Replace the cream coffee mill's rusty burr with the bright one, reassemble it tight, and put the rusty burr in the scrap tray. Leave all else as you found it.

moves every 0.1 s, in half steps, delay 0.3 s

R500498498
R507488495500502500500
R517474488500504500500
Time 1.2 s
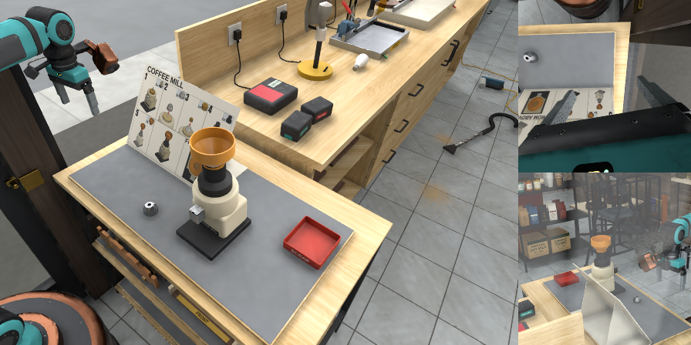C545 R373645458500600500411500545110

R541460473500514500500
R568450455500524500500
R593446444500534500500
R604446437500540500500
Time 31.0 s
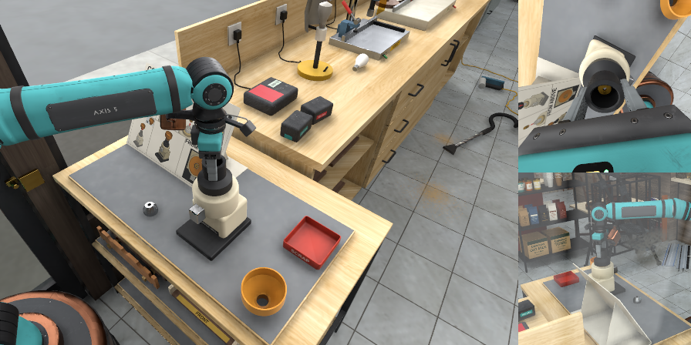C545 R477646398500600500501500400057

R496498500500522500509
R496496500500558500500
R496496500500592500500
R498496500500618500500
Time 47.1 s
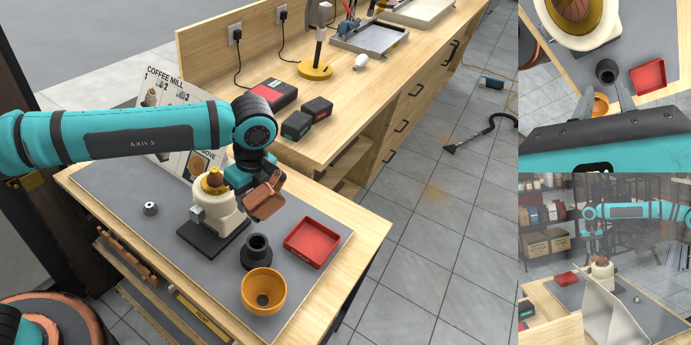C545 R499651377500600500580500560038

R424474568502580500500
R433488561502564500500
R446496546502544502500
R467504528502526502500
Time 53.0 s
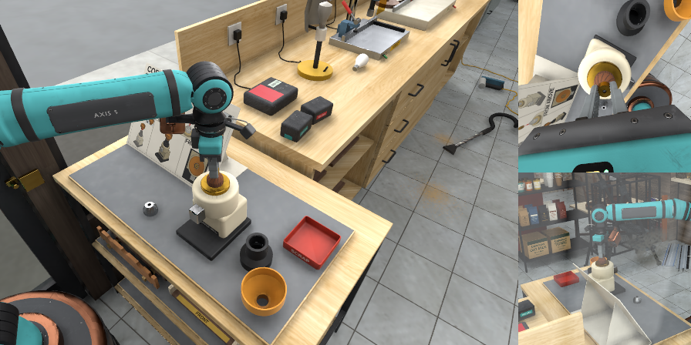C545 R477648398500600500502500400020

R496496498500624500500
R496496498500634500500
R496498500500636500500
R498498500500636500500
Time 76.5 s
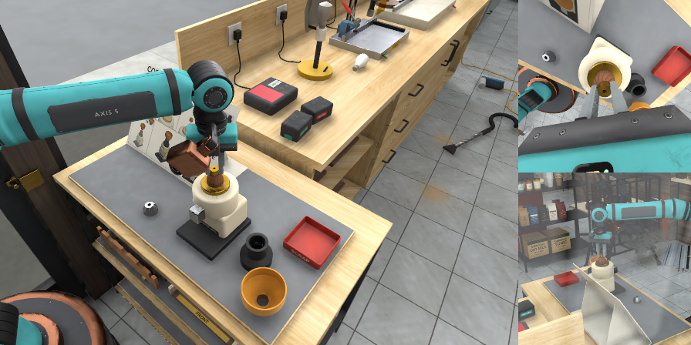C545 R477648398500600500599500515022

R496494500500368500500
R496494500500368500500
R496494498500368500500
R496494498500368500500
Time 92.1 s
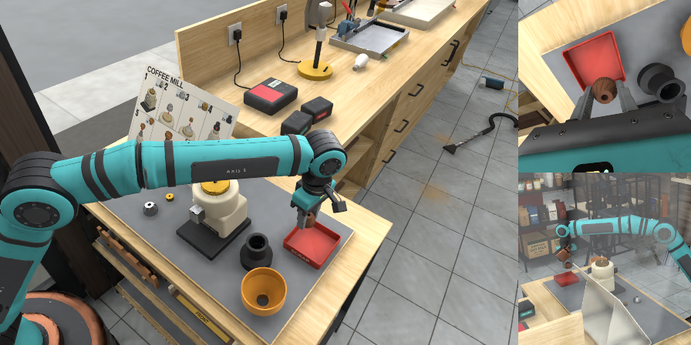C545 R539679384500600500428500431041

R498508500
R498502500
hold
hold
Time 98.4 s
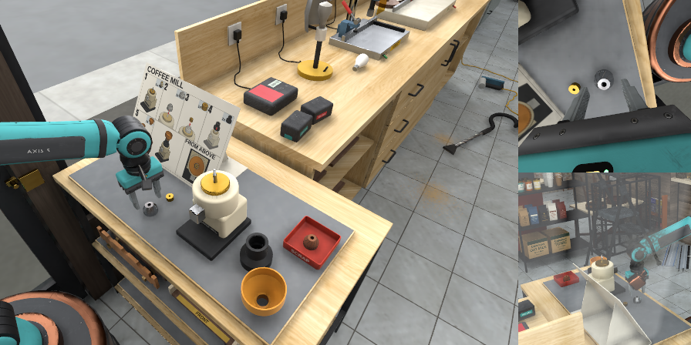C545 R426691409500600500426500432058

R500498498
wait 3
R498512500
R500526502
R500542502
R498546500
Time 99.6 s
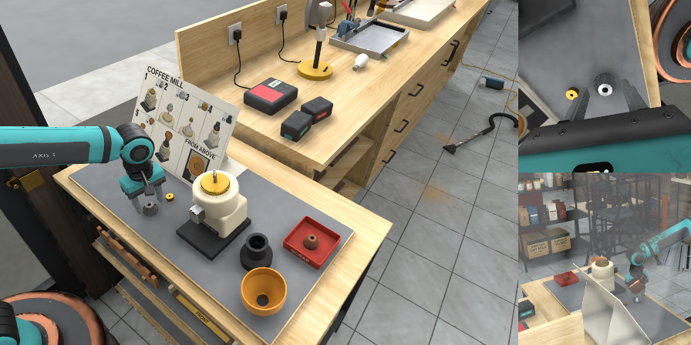C545 R426697409500600500426500432058

R498502500
hold
R498498498500500500474
hold
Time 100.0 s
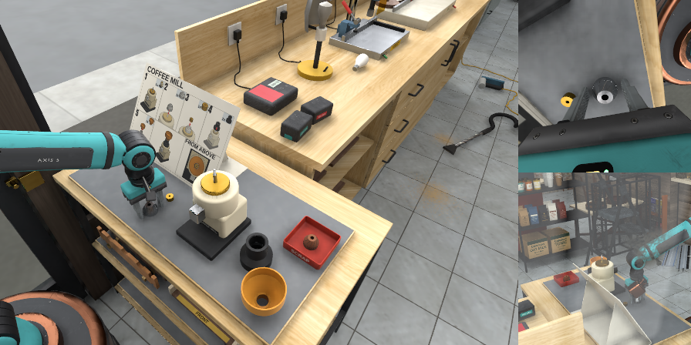C545 R426701409500600500426500432058

hold
R498498500
hold
hold
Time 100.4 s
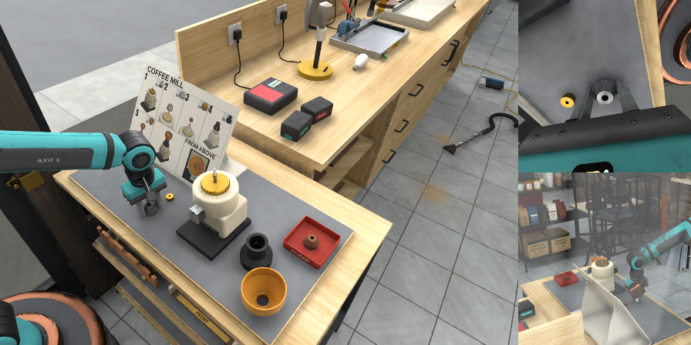C545 R426702409500600500426500432041

R498482500
R500460500
R504426498
R511396495
R521378492
R533370490
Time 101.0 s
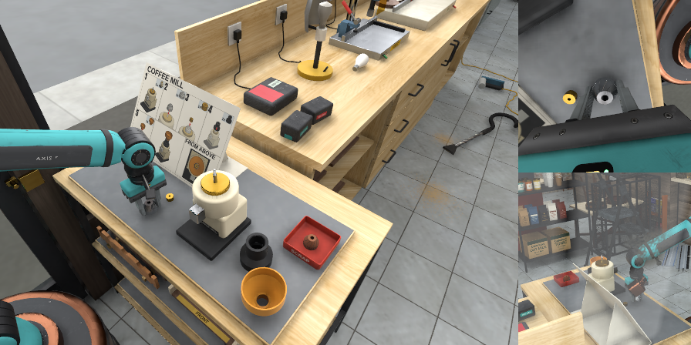C545 R426698409500600500426500432041

R548374487
R560378485
R573386482
R583392479
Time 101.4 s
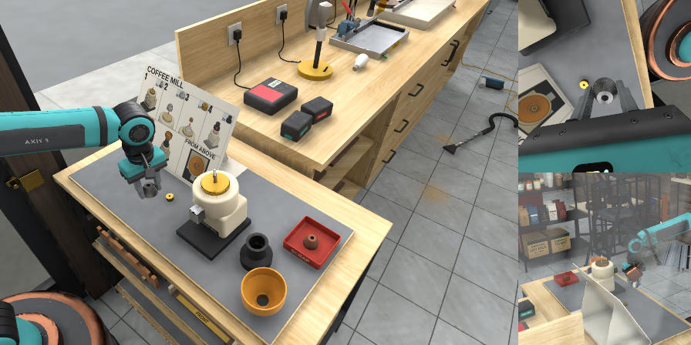C545 R431677408500600500426500432041

R591402478
R599410475
R606420474
R610430472
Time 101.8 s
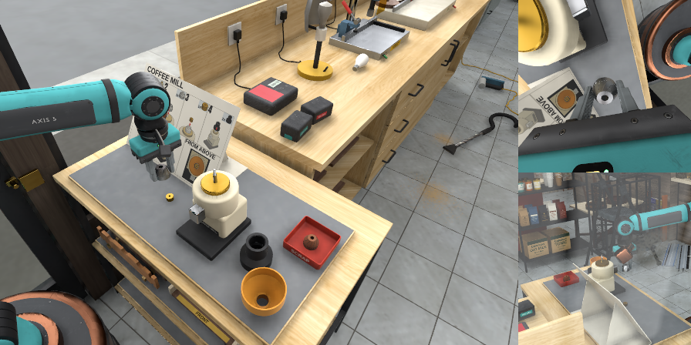C545 R444657405500600500426500432041

R610446472
R603464476
R579486481
R552500486
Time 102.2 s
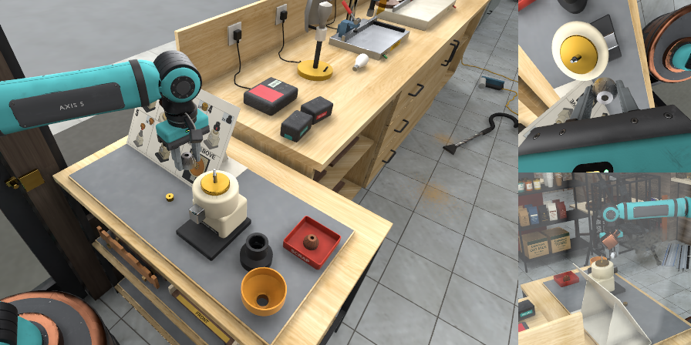C545 R463644401499600500426500432041

R523506493
R509506495
hold
hold
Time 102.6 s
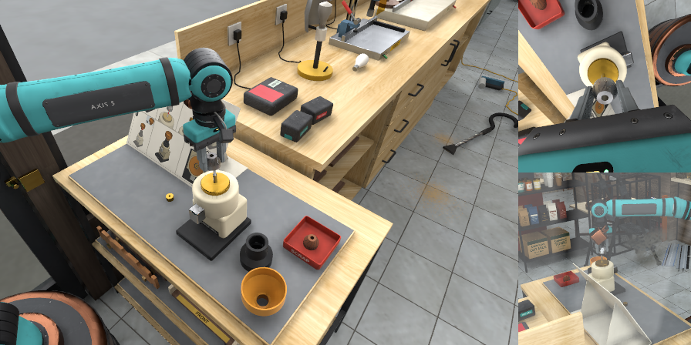C545 R477642398500600500426500432041

R498498500
hold
hold
hold
hold
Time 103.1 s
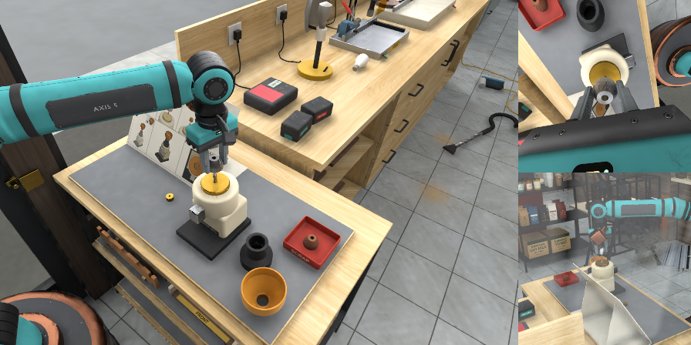C545 R478643397500600500426500432041

R494494499
hold
hold
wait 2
R498506498
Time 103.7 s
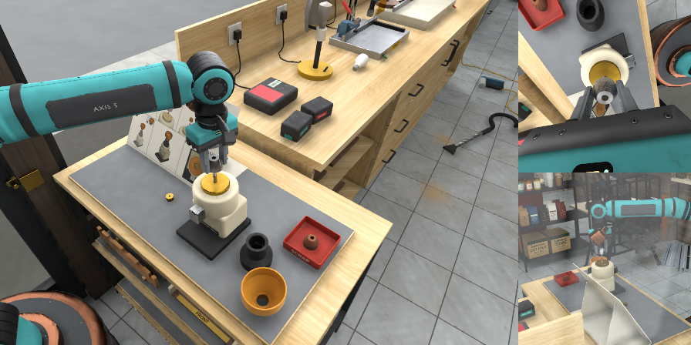C545 R478643397500600500426500432041

R498514498
R498522500
R496522500
R496524500
R496524500
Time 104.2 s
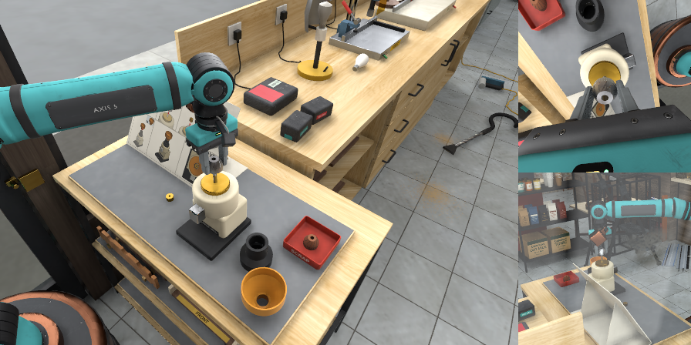C545 R478644397500600500426500432041

R498524500
R498524500
R498524498
R496520498
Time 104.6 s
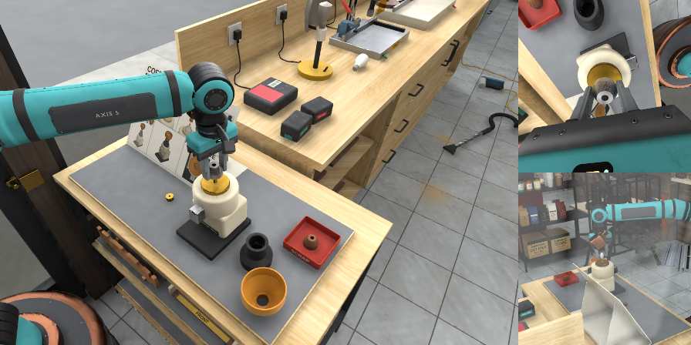C545 R477649397500600500426500432041

R496516500
R496510500
R498504500
hold
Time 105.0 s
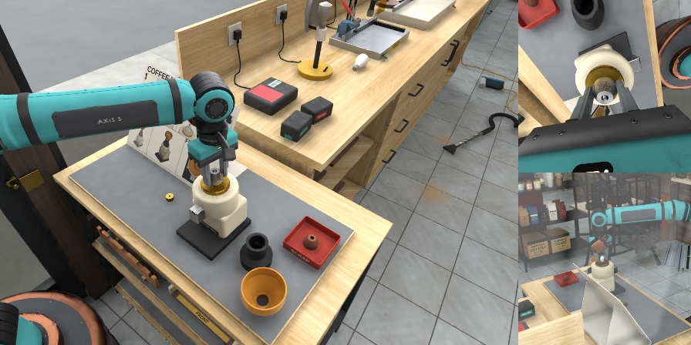C545 R478654397500600500426500432041

hold
hold
R498498500500502500517
hold
hold
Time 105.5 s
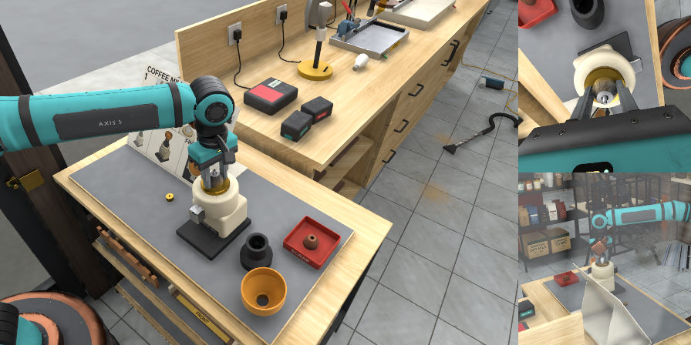C545 R478656397500600500426500432041

R496498498
R496494498
R496480498500498500500
R498462500
R496450500500496500500
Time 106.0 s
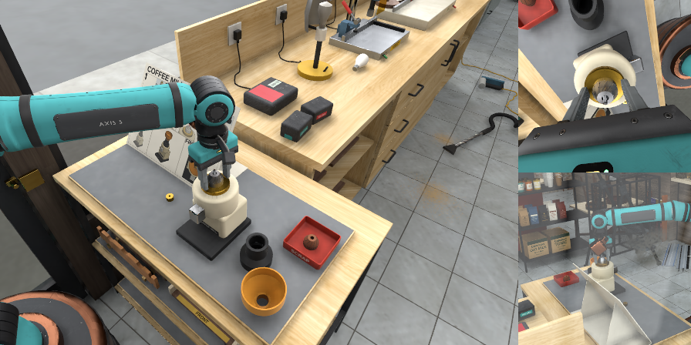C545 R478656397500600500426500433058

R492450503500496500500
R477466511500494498500
R459488523500494498480
R435510537500490500500
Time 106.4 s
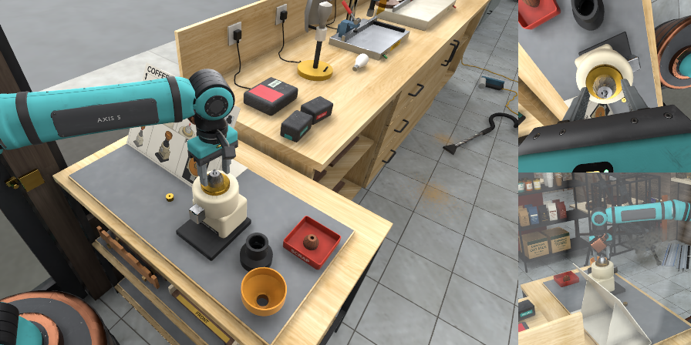C545 R477651397500600500427500432058

R416528549500488500500
R405542555500486500500
R403550559500484500500
R405558557502482500500
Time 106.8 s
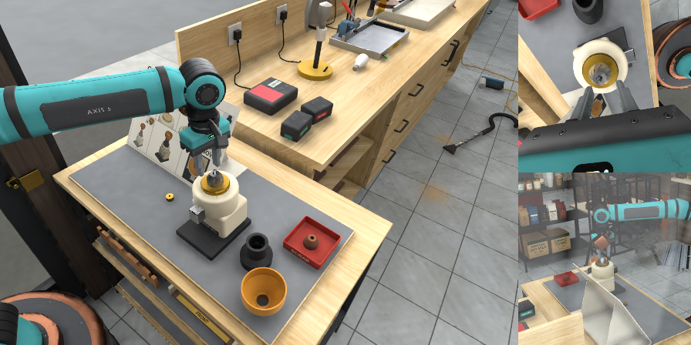C545 R472648401500600500430500429038

R409568554502482500500
R416578549502482500500
R425588544500484500500
R437600537500484502500
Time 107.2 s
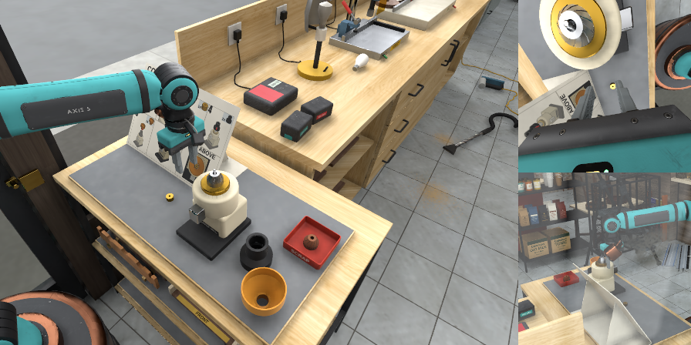C545 R455657411500600499437500423038

R452608529502484502500
R468606518502486500500
R479594510502490500500
R487570505502494500500
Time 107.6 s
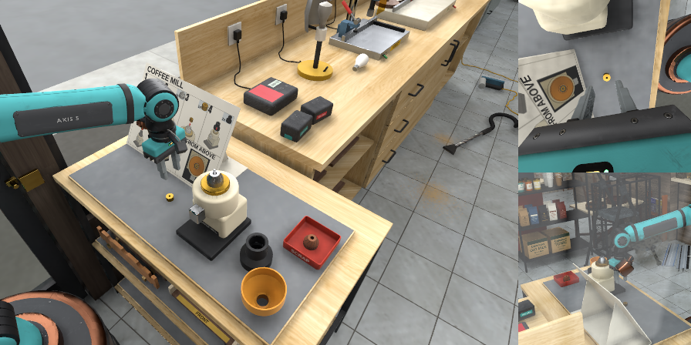C545 R442673420501600499445500416038

R494548501500496500500
R498526500
R498514498500498500500
R498504500
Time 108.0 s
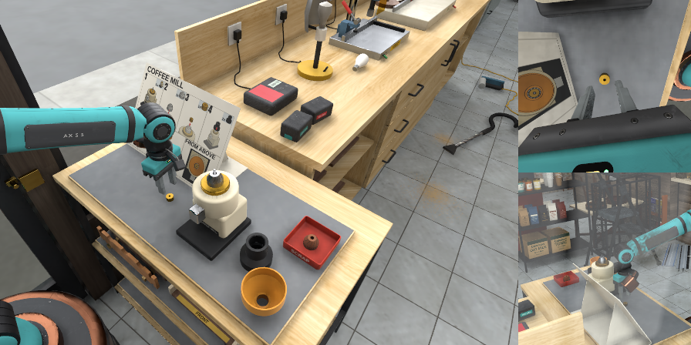C545 R438690422500600500451500413038

hold
R498498500
hold
hold
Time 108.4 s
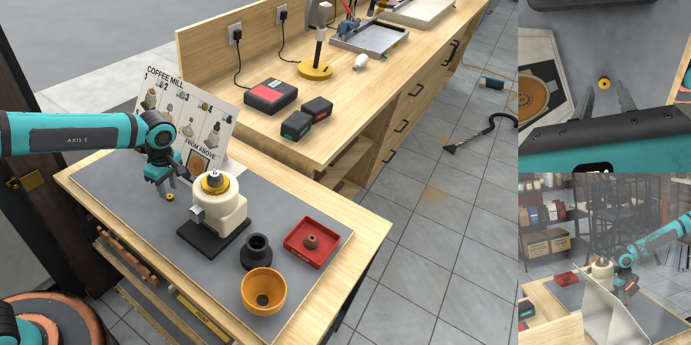C545 R438694422500600500452500412038

hold
R498512500
R498526498
R498534498
R498528498
R498518500
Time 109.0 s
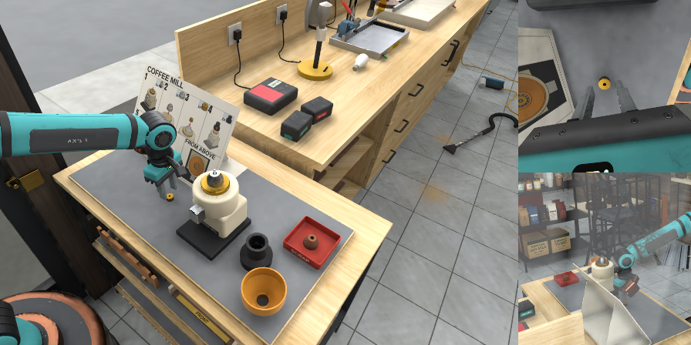C545 R438696422500600500452500412038

R498510500
hold
hold
hold
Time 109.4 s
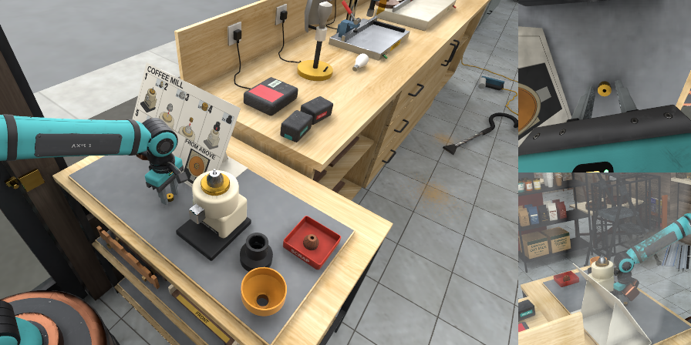C545 R438701422500600500452500412038

R498498500500500500473
hold
hold
hold
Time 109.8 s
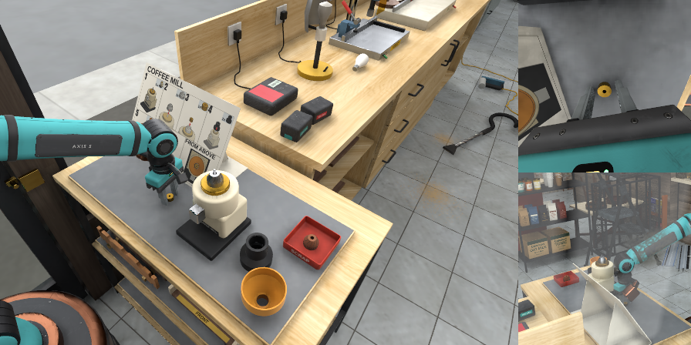C545 R438701422500600500452500412036

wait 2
R498484498
R498464498500498500500
R500432496500492500500
R505406494500488500500
R513388489500484500500
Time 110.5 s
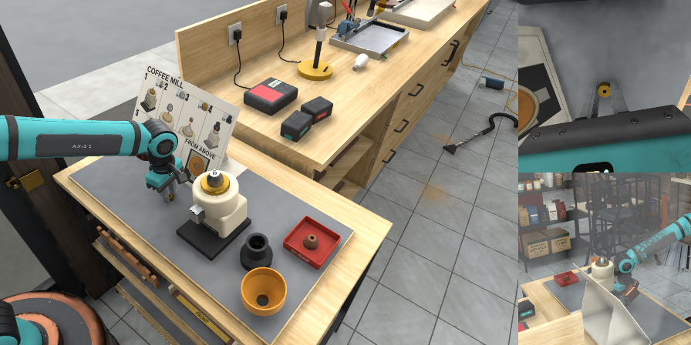C545 R438701422500600500452500412022

R522378484500480500500
R535378478500476500500
R544382471500474500500
R554388464500474500500
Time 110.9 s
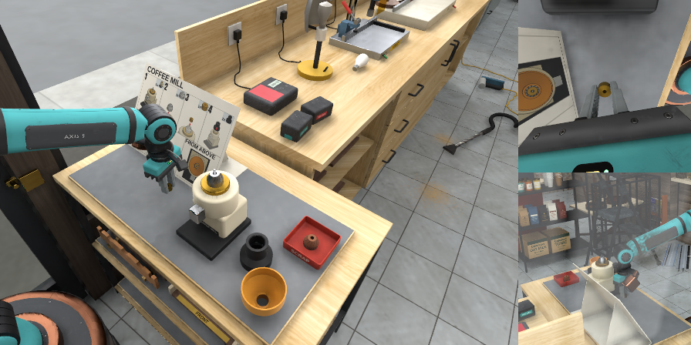C545 R439687421500600500458500409022

R563394459498474500500
R572402454498474500500
R578412451498474500500
R583420445500476498500
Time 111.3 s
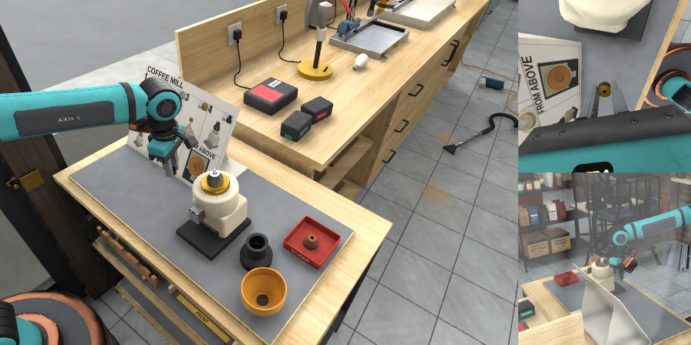C545 R446666417500600501472501404022

R587430444500478498500
R587444444498480498500
R580460449498484500500
R561478459498488500500
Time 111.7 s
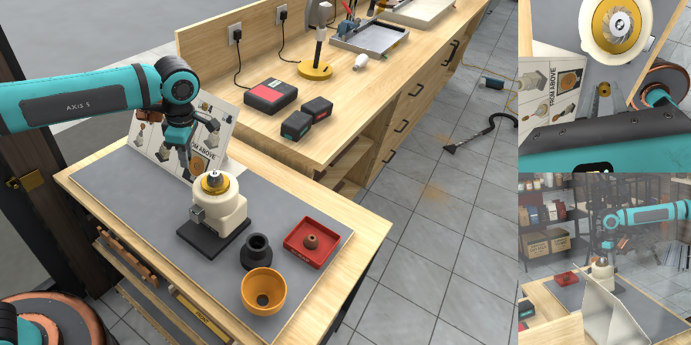C545 R460650409500600501488501401022

R539492472
R520500484
R509504493
hold
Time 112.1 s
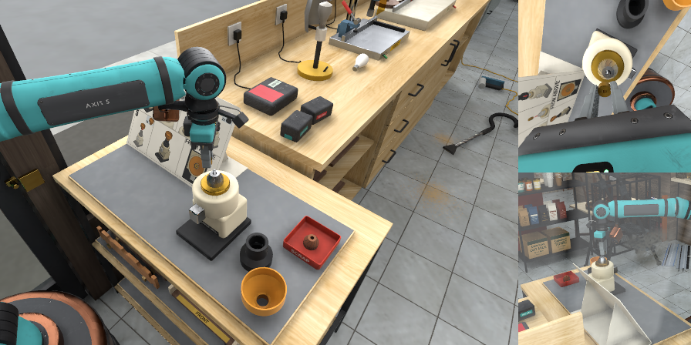C545 R474642400499600500499500400022

hold
hold
hold
R498504500
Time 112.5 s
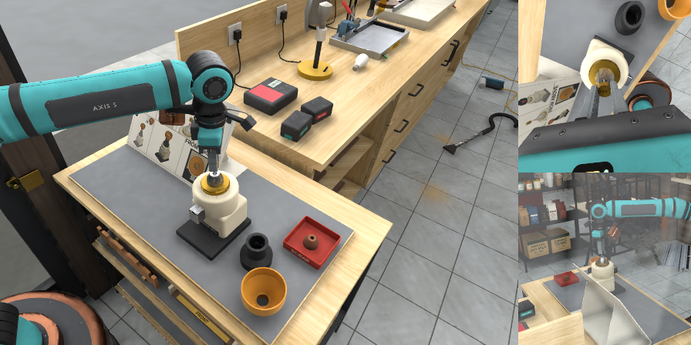C545 R477643398500600500500500400022

R498512500
R496516500
R496516498
R496512498
R498510498
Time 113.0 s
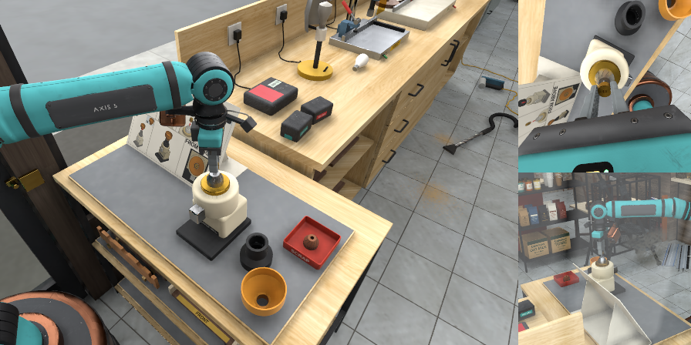C545 R477644398500600500500500400022

R498506500
hold
hold
R498500500500542500500
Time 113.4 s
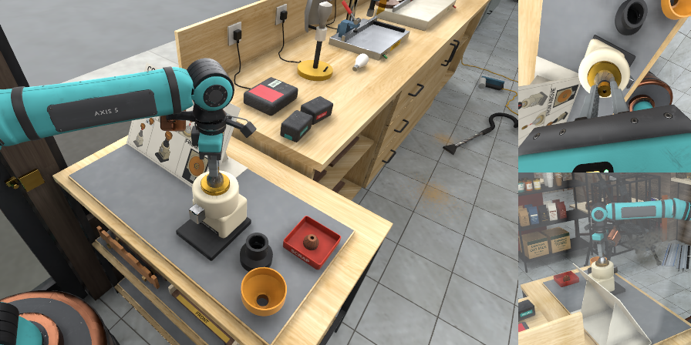C545 R477647398500600500500500400022

R498500500500586500500
R498500498500618500500
R498500498500626498500
R498500498500628498500
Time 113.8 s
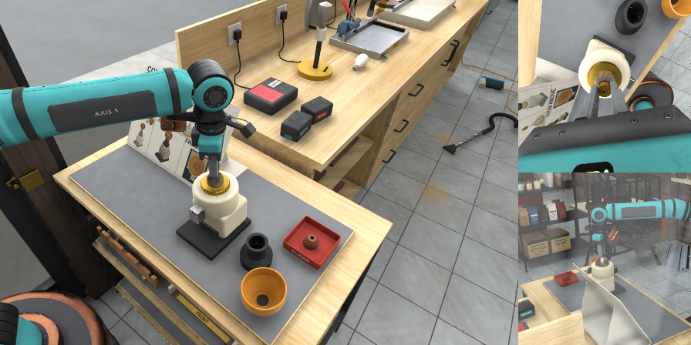C545 R477647398500600500494500400022

R496500498500628500500
R496500498500630500500
R496500498500630500500
R496500500500628500500
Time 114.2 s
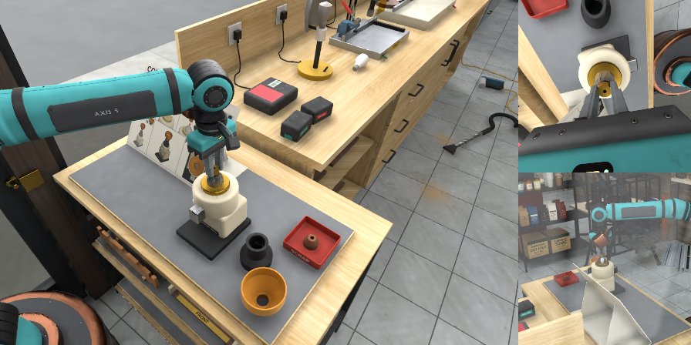C545 R477647398500600500428500430022

R496500500500628500500
R496500498500628500500
R496500498500628500500
R496500498498628500500
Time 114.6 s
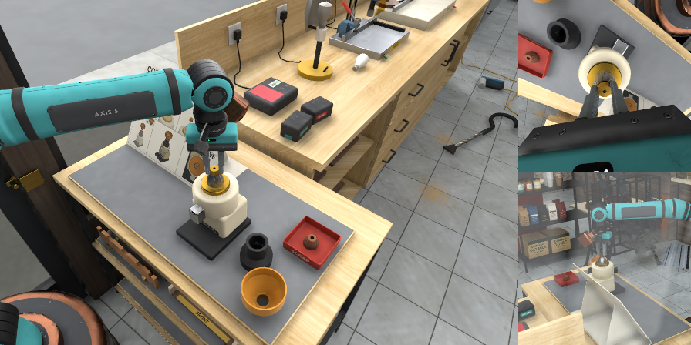C545 R477647398500600500400500502022

R496500498498628500500
R496500500500628500500
R496500500500628500500
R496500500500628500500
